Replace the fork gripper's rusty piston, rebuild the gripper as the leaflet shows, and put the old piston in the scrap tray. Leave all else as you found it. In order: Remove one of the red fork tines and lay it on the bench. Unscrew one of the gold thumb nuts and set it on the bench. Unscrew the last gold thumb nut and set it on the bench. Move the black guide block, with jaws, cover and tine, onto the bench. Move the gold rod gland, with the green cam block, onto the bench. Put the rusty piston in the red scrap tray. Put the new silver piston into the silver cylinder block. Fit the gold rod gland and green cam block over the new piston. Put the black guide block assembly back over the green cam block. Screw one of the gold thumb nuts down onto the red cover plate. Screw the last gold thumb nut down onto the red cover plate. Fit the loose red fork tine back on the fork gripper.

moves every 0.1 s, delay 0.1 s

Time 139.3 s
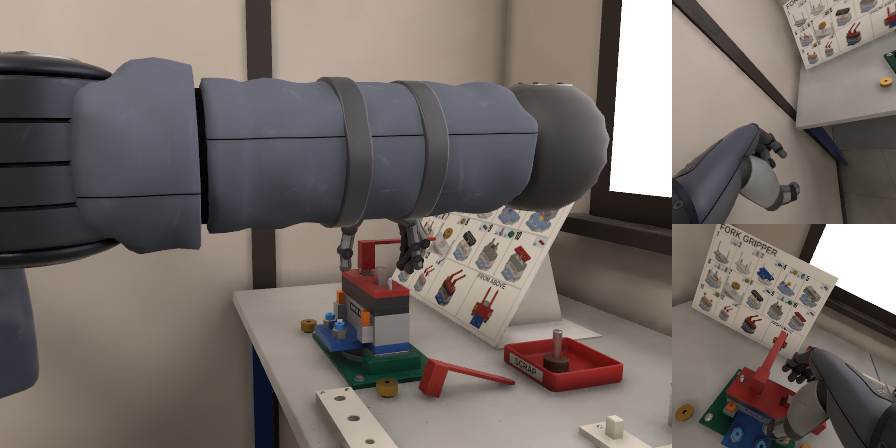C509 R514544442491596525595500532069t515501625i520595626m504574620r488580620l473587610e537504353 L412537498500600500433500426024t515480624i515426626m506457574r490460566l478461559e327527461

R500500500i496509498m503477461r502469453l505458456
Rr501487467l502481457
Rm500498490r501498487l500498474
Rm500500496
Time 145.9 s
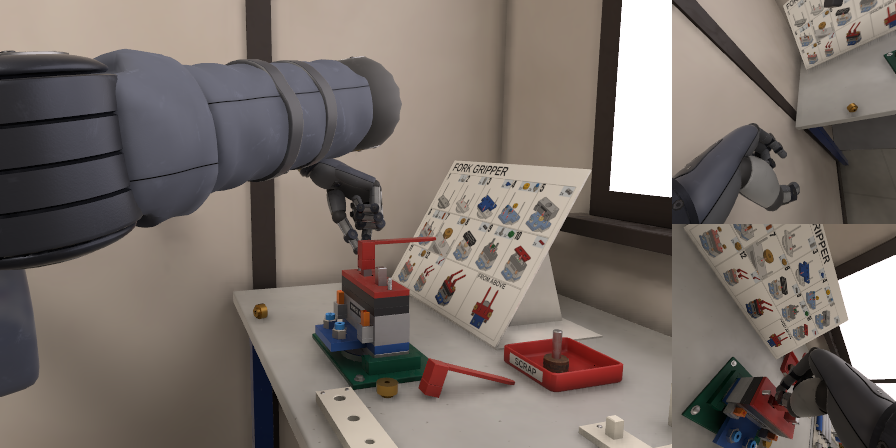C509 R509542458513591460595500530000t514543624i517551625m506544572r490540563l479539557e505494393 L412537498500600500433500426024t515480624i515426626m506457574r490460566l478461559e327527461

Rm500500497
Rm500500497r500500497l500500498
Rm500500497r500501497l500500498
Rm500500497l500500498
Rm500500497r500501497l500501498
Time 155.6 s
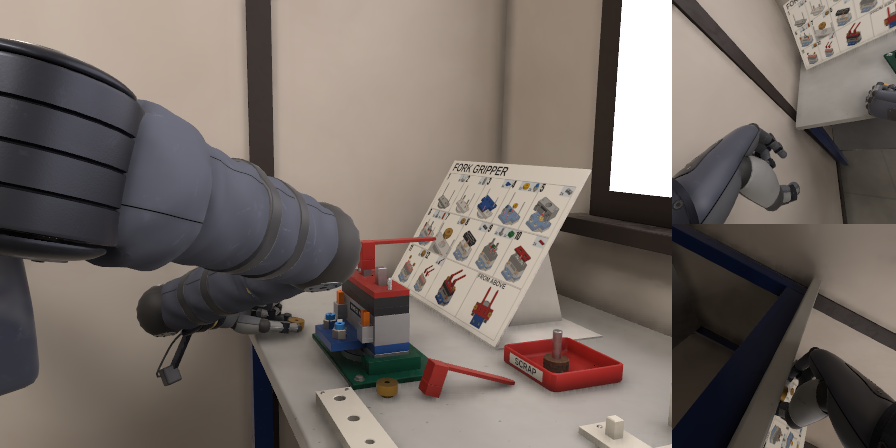C509 R482577472596524513486500599010t516530624i515564625m507545563r490543556l478542551e495531395 L412537498500600500433500426024t515480624i515426626m506457574r490460566l478461559e327526461

Rt500497500i500503500
Rt500496500i500504500
Rt500490500i500508500m500499505r500499502l501498504
Rt500492500i500506500m500500506r500499506l500499503
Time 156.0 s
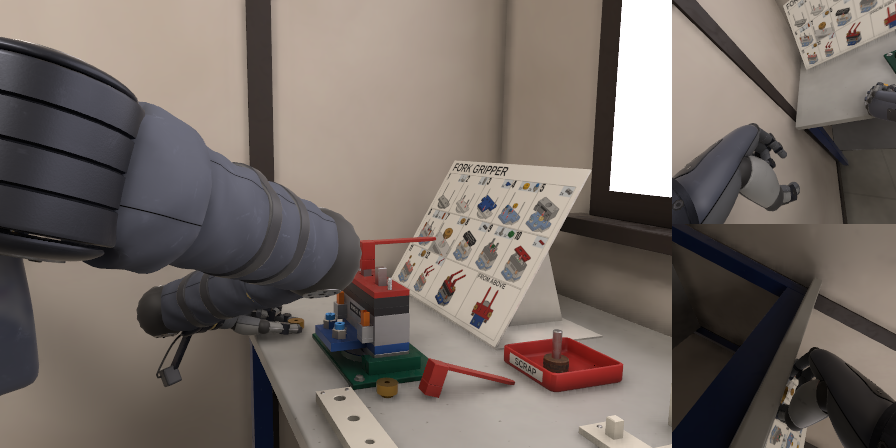C509 R482577472596524513486500599015t515526624i515568625m507545563r490542556l478542551e495532395 L412537498500600500433500426024t515480624i515426626m506457574r490460566l478461559e327526461

Rt500495500m500500506l501498506
Rm499500506
R500497500r500500502l500500503
R500493499m500499504r500500502l500500502e502502499
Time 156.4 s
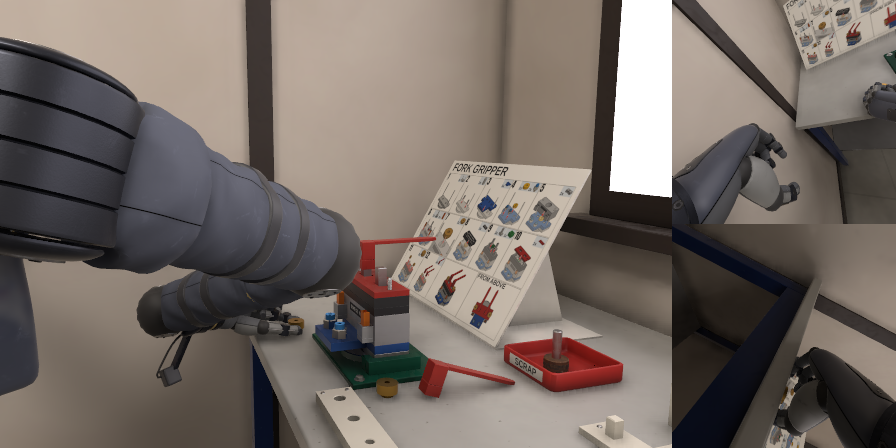C509 R482577472596524513486500599025t515519624i515574625m507544570r490541562l479540556e495532395 L412537498500600500433500426024t515480624i515426626m506457574r490460566l478461559e327526461

R500488499m500500502r500500502l500500502e504506496
R500485500500501500500r500500502e504507495
R501485501501504503500m500500501r500500502e500509496
R500488501502507507500e497513496
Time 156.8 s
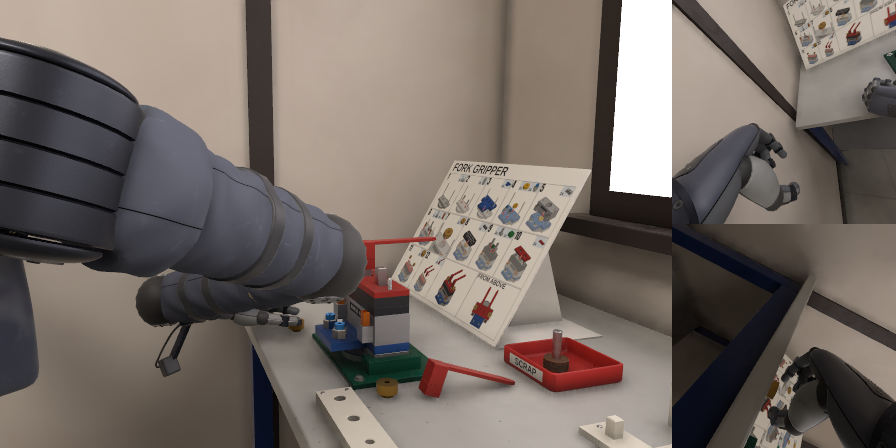C509 R482573472596524513486500599025t515519624i515574625m506544574r490541564l478540558e496534393 L412537498500600500433500426024t515480624i515426626m506457574r490460566l478461559e327527461

R501493501503509510500l501499501e493514497
R501498501504511512500r500500501e490511500
R501499501505512512500
R501499501505512512500
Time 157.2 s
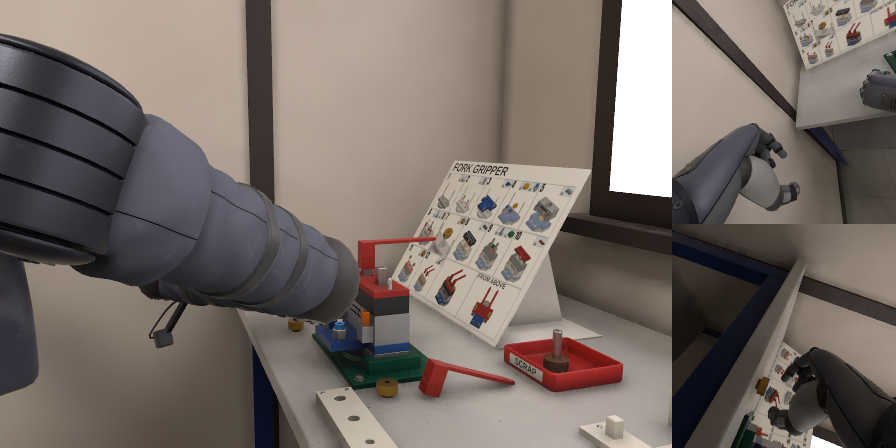C509 R482570472592538501501495600025t515519624i515574625m506544574r490541566l479539560e494539392 L412537498500600500433500426024t515480624i515426626m506457574r490460566l478461559e327526461

R501499501504512513500e492498505
R501499501504512513500
R502498502504512512500
R502500501504511513500e496495505
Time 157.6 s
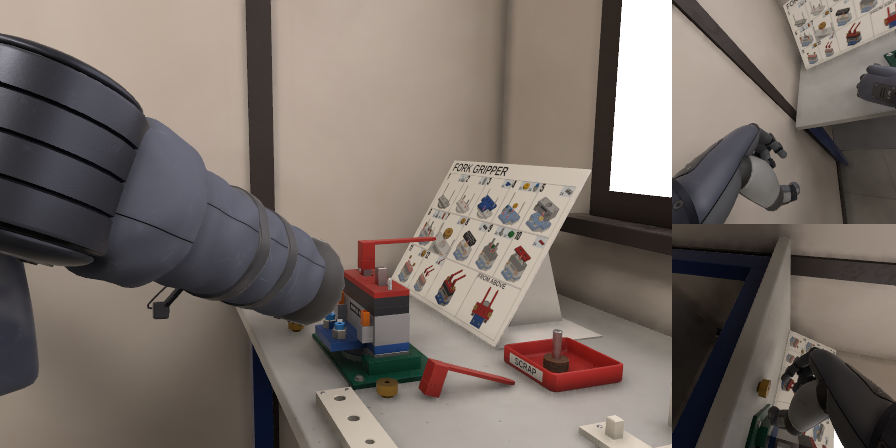C509 R482570472582556488521490597025t515519624i515574625m506544574r490541566l479539560e490539394 L412537498500600500433500426024t515480624i515426626m506457574r490460566l478461559e327526461

R502499501504511513500e499491505
R502498501504512512500e499489505
R502499501504512512500e500488505
R502499501504512513500e501489504
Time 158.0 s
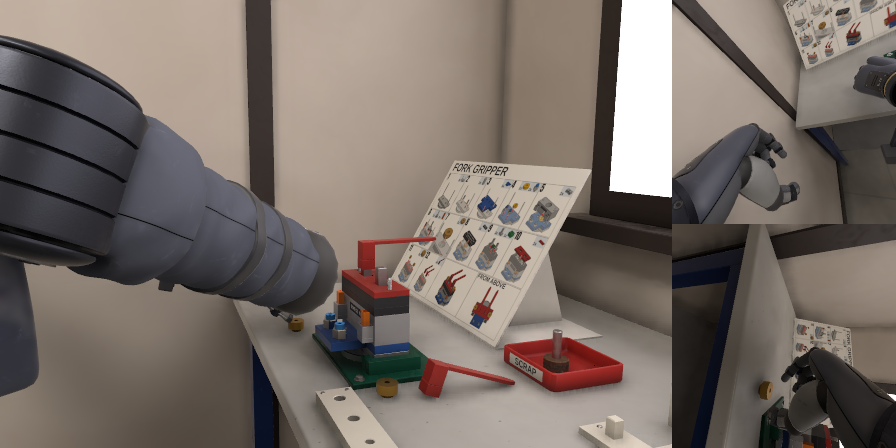C509 R482570473567571478539491591025t515519624i515574625m506544574r490541566l479539560e489536396 L412537498500600500433500426024t515480624i515426626m506457574r490460566l478461559e327527461

R503499500504512513500e503489503
R503499500504512513500e504490502
R503499500504511512500e504491502
R502500500504510511500e504492501
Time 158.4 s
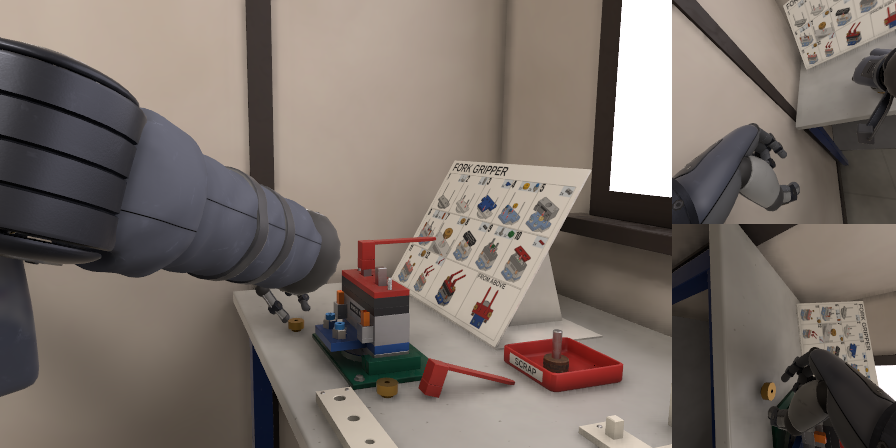C509 R482571473547584473557495582025t515519624i515574625m506544574r490541566l479539560e490531397 L412537498500600500433500426024t515480624i515426626m506457574r490460566l478461559e327527461

R502500500503508509500
R501499500502505506500e503494501
R500500500501503503500
hold
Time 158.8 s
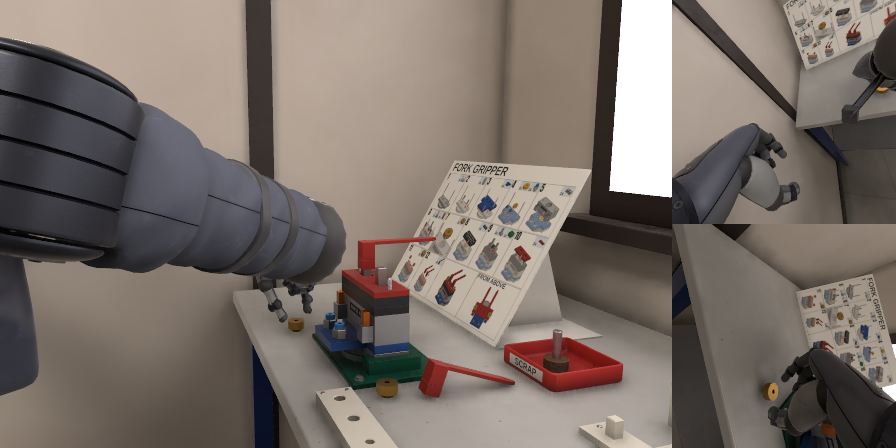C509 R483571473532590472567500575025t515519624i515574625m506544574r490541566l479539560e491528398 L412537498500600500433500426024t515480624i515426626m506457574r490460566l478461559e327526461

hold
hold
hold
R501505500
R501510500500499500500t500504500i500496500e502500499
